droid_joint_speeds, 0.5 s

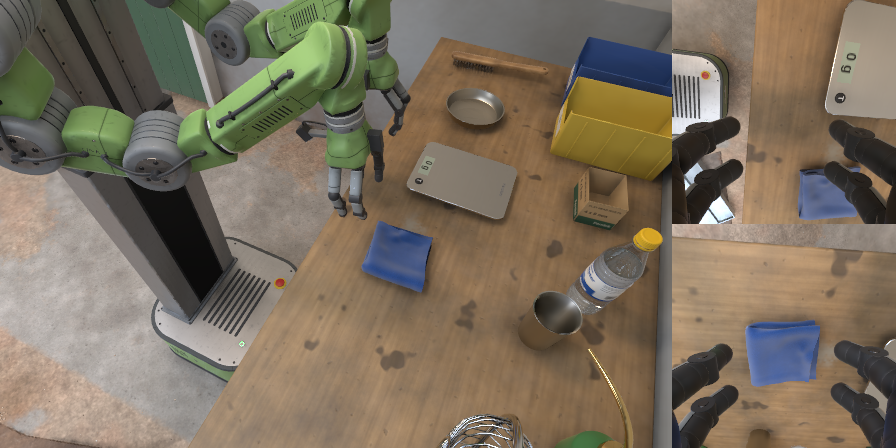R joints -31 -9 66 68 110 152 49, 481 13 1063, 21 0 -98, -9 100 -2, 76, tips 18 -46 147, 18 46 147, -18 45 147, -18 -46 147. L joints 0 -40 86 77 114 155 -60, 431 198 1063, 14 0 -99, 99 10 14, 66, tips 18 41 146, 18 -41 147, -18 -40 146, -18 41 146. Torso joints 807. Camera 653 -436 1626, -26 53 -81, 90 44 0

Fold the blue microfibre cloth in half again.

done
